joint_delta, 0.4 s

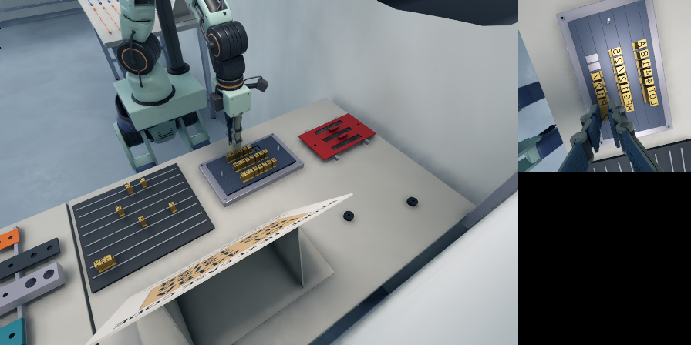R joints -56 15 -43 120 12 50 96, 402 114 90, 0 -1 -100, 100 0 0, 13. Torso joints 312. Base. Camera 920 -140 618, -54 36 -76, 54 84 1

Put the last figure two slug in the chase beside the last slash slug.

R460534535461523508566497
